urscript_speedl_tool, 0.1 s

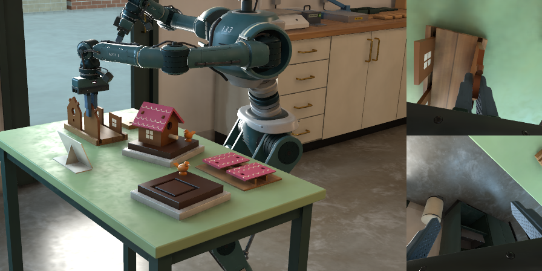R -326 438 2381, -42 91 -1, 2 0 -100, 110. L -353 579 1965, 0 100 0, -78 0 -62, 8. Base. Camera 678, 1 31 95, 100 -3 0

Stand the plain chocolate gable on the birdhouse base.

speedl(in_tool([0.000, 0.000, 0.000, 0.00, 0.00, 0.00]), a=5) # right
rq_move(0) # right
speedl(in_tool([0.070, 0.016, -0.086, 0.00, 0.00, 0.00]), a=5) # left
rq_move(254) # left
set_base([0.000, 0.000, 0.00])
